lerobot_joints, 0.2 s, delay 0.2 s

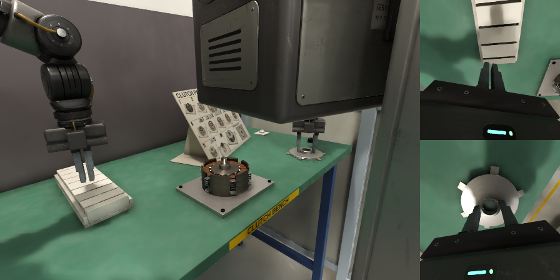R joints 87 54 -123 110 -56 -13 8, 415 -387 22, 0 1 -100, -71 -71 0, 43. L joints 101 56 -125 130 -66 -11 -20, 371 361 112, 0 0 -100, 0 -100 0, 6. Torso joints 831. Base. Camera -177 302 328, 87 -40 -29, -43 -90 -4
{"right_j1.pos": 87.1, "right_j2.pos": 54.3, "right_j3.pos": -123.2, "right_j4.pos": 110.2, "right_j5.pos": -56.5, "right_j6.pos": -12.8, "right_j7.pos": 7.5, "right_grip.pos": 39, "left_j1.pos": 101.3, "left_j2.pos": 56.2, "left_j3.pos": -124.9, "left_j4.pos": 130.5, "left_j5.pos": -66.3, "left_j6.pos": -11.5, "left_j7.pos": -20.0, "left_grip.pos": 5, "t1.pos": 831.4, "forward.pos": 0.0, "left.pos": 0.0, "turn_left.pos": 0.0}

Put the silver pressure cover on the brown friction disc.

{"right_j1.pos": 89.9, "right_j2.pos": 54.5, "right_j3.pos": -122.5, "right_j4.pos": 113.9, "right_j5.pos": -59.5, "right_j6.pos": -12.4, "right_j7.pos": 7.9, "right_grip.pos": 30, "left_j1.pos": 101.3, "left_j2.pos": 56.4, "left_j3.pos": -125.0, "left_j4.pos": 130.5, "left_j5.pos": -66.3, "left_j6.pos": -11.5, "left_j7.pos": -20.2, "left_grip.pos": 7, "t1.pos": 831.5, "forward.pos": 0.0, "left.pos": 0.1, "turn_left.pos": 0.0}
